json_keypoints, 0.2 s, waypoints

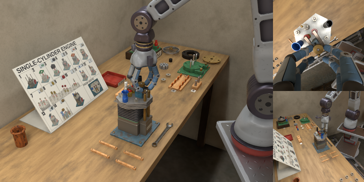R 678 -158 233, 0 0 -100, -91 -41 0, 27, tips 18 -21 147, 18 22 147, -18 19 146, -18 -20 146. Base. Camera 755 753 761, -5 -85 -52, -100 6 0
{"arm": {"points": [677.7, -157.5, 352.9, 699.3, -148.1, 232.9, 656.4, -167.4, 232.9], "thumb": [18.2, -21.2, 147.4], "index": [18.4, 21.8, 147.3], "middle": [-18.4, 18.8, 146.4], "ring": [-18.4, -19.7, 146.0]}, "base": [0.0, 0.0, 0.000]}

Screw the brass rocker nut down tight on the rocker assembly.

{"arm": {"points": [670.5, -163.2, 353.9, 685.5, -142.0, 233.9, 655.9, -184.6, 233.9], "thumb": [18.2, -24.2, 147.4], "index": [18.4, 25.8, 147.3], "middle": [-18.4, 22.8, 146.4], "ring": [-18.4, -23.7, 146.0]}}
